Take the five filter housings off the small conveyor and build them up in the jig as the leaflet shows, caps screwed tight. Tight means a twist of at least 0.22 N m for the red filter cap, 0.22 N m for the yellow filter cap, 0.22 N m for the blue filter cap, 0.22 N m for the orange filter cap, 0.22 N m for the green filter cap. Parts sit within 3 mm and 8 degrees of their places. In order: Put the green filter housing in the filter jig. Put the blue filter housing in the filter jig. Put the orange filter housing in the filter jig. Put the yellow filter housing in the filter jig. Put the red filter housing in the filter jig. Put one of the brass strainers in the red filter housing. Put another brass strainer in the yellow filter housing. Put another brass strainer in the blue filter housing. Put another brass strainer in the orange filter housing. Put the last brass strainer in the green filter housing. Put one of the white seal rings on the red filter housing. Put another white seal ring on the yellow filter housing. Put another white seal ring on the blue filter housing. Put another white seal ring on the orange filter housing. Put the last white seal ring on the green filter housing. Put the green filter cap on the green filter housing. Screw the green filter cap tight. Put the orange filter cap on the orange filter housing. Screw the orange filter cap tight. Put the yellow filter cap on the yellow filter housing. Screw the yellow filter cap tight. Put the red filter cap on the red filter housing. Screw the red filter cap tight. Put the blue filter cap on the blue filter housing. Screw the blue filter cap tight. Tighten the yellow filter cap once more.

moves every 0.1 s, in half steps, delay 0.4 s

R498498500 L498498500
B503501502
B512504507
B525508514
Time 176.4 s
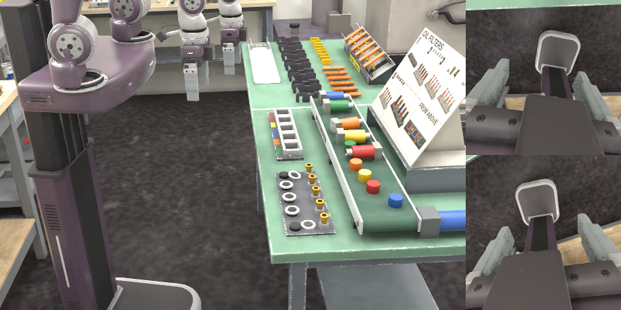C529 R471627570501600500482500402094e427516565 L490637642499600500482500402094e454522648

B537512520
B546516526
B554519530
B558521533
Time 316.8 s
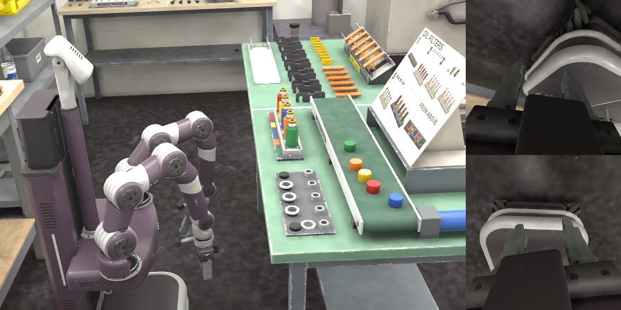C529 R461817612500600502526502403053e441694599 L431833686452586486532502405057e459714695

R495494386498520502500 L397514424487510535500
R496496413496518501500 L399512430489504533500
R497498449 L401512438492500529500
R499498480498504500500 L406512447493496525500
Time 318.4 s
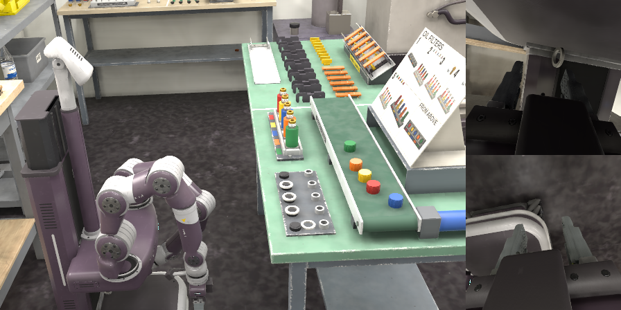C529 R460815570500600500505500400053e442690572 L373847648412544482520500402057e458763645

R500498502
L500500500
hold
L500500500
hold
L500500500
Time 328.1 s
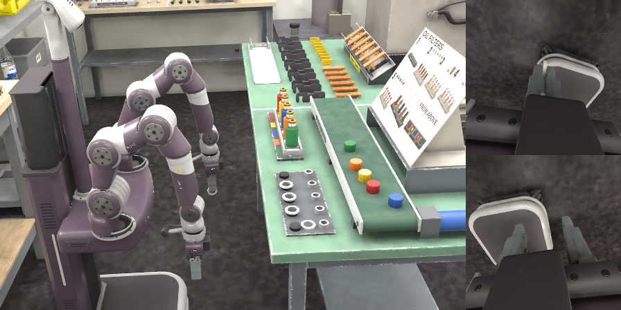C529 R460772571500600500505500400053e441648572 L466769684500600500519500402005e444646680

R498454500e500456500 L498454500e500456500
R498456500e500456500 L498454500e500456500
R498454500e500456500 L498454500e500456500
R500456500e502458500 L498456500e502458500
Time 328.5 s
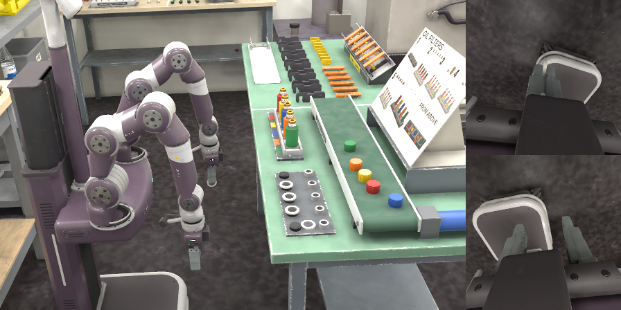C529 R460763571500600500505500400053e441639572 L466760684500600500519500402005e444637680

R500454500e500456500 L500454500e500456500
R498456500e502458500 L500458500e502458500
R498456500e500456500 L498456500e500456500
R498456500e500456500 L498454500e500456500
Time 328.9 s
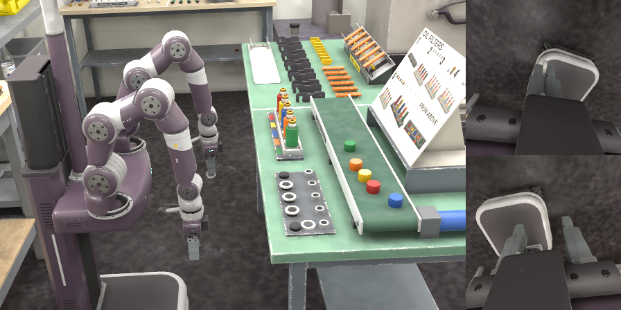C529 R460753571500600500505500400053e441629572 L466750684500600500519500402005e444628680

R498454500e500456500 L498454500e500454500
R498454500e500456500 L498456500e502456500
R500454500e500456500 L498454500e500456500
R500456500e502458500 L500454500e500456500
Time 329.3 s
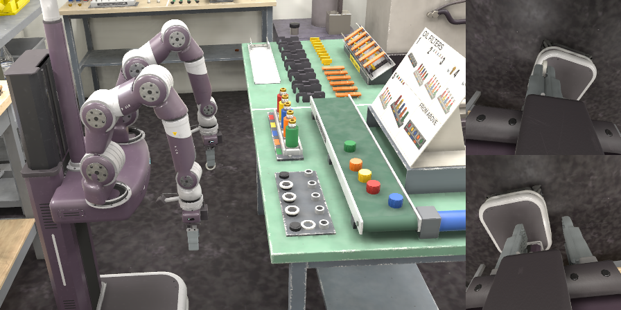C529 R460744571500600500505500400053e441620572 L466742684500600500519500402005e444618680

R498456500e502458500 L498456500e500456500
R498456500e502458500 L498458500e502458500
R498456500e500458500 L498456500e500456500
R498454500e498456500 L500454500e498456500
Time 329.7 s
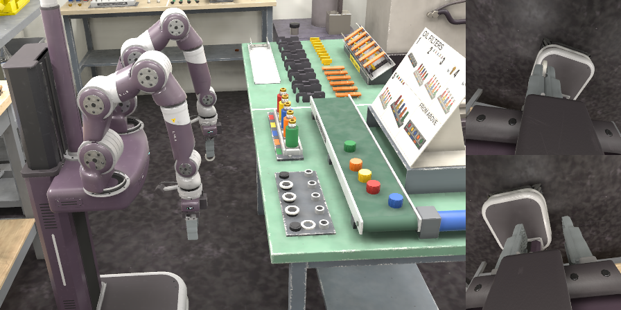C529 R460735571500600500505500400053e441611572 L466732684500600500519500402005e444609680

R498456500e500458500 L498456500e500458500
R498458500e502460500 L498458500e502458500
R498462500e506462501 L498460500e504460501
R500466500e508466499 L498466500e508464501
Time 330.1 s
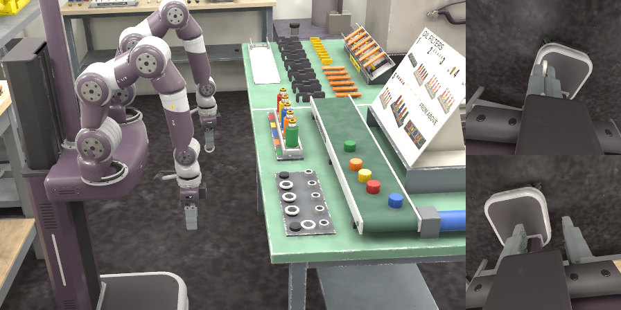C529 R460726571500600500505500400053e441601572 L466723684500600500519500402005e444600680

R500472500e508472499 L498472500e508472501
R498480500e504480501 L498478500e502480500
R498486500e498488500 L498486500e498486500
Re498494500 L498492500e498494500
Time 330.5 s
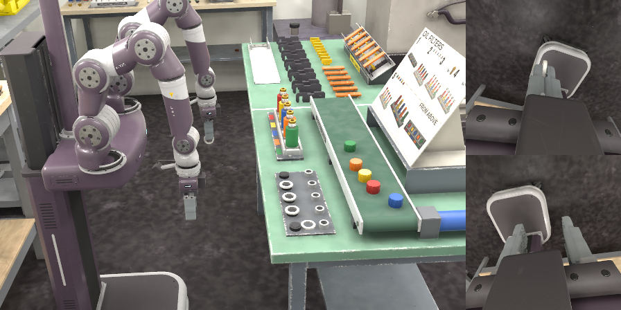C529 R460718571500600500505500400053e442593572 L466715684500600500519500402005e445592680

hold
hold
R498496500
R498492500e498494500 L498492500e500494500
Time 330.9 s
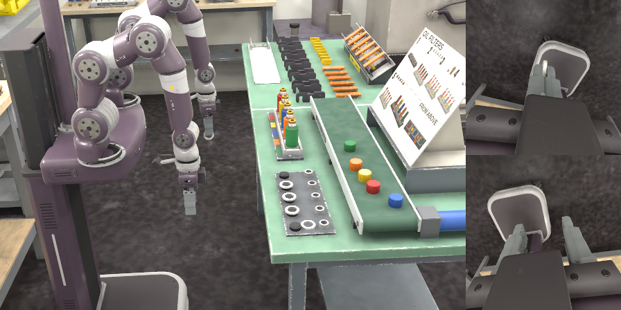C529 R460715571500600500505500400053e442591572 L466713684500600500519500402005e446589680

R498484500e500486500 L498484500e500486500
R498474500e502476500 L498474500e500476500
R498466500e502468500 L498466500e500466500
R498458500e498460502 L498456502e498458500
R498448500e492452501 L498448502e494452499
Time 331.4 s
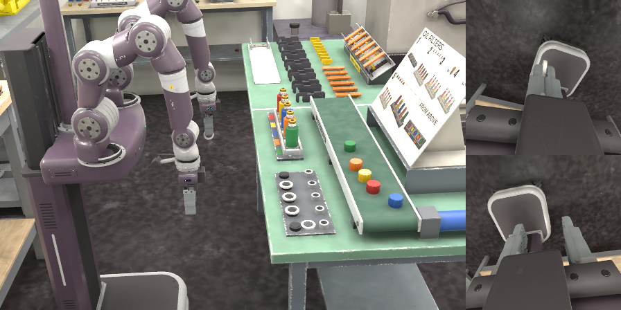C529 R460714571500600500505500400053e442589572 L466712684500600500519500402005e446587680

R498446500e492450501 L498446500e492450499
R498452500e498454502 L498452500e498456498
R498458500e502458500 L498458500e502458500
R500458500e502458500 L500458500e502458500
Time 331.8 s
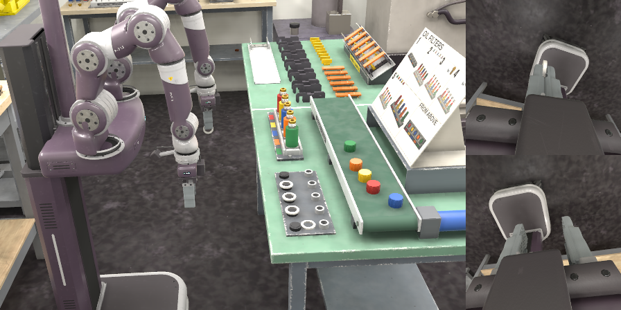C529 R460705571500600500505500400053e441581572 L466703684500600500519500402005e445579680

R500456500e500458500 L500454500e498456500
R498456500e500458500 L498456500e500458500
R496456499e500458500 L496456499e500458500
R498454500e498456500 L498454500e500456500
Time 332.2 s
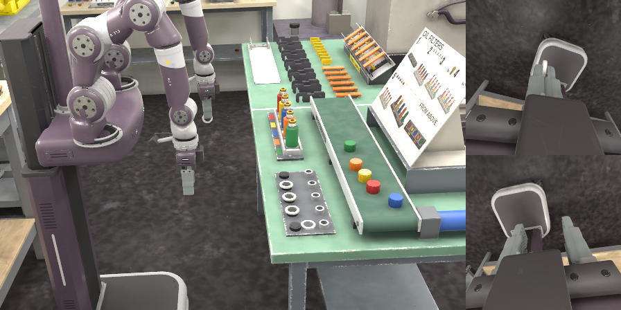C529 R460697571500600500505500400053e441571572 L466694684500600500519500402005e445570680

R498456500e500458500 L498456500e500458500
R498456500e500458500 L498456500e500458500
R498458500e502460500 L498458500e502460500
R498456500e502458500 L498456500e500458500
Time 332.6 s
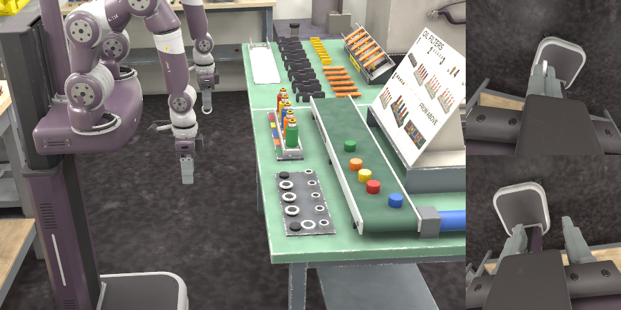C529 R460688571500600500505500400053e441562572 L466685684500600500519500402005e444560680

R498456502e500458500 L498456500e500458500
R498456502e500458500 L498456500e500458500
R498458500e502460500 L498458500e502460500
R498458500e502460500 L500458500e500458500
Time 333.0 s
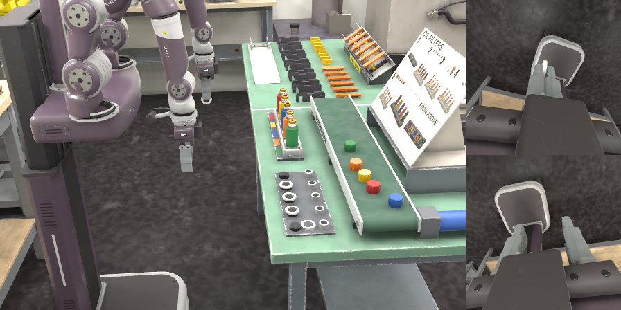C529 R460679571500600500505500400053e441553572 L466676684500600500519500402005e444552680

R498458500e500460500 L498458500e500458500
R498460500e500460500 L498458500e500460500
R498460500e500460500 L496458499e500460500
R498460500e502460500 L498460500e502460500
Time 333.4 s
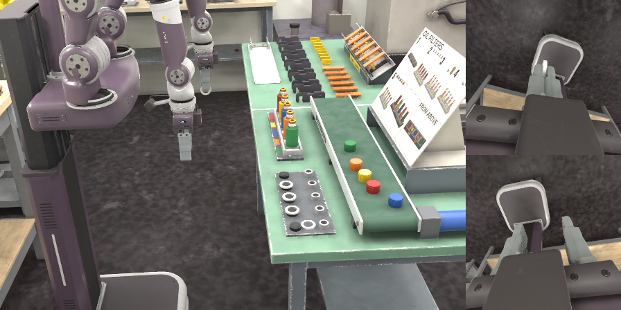C529 R460670571500600500505500400053e441544572 L466667684500600500519500402005e444543680

R498464500e506464499 L498466500e506464501
R498474500e510472499 L498474500e510472501
R498486500e506484499 L498484500e506484501
hold
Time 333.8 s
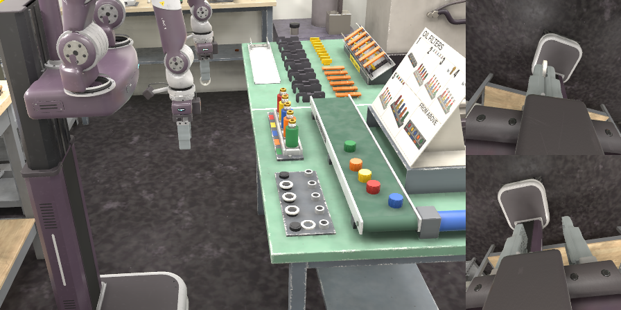C529 R460661571500600500505500400053e441536572 L466659684500600500519500402005e444534680

hold
hold
R498496500
hold
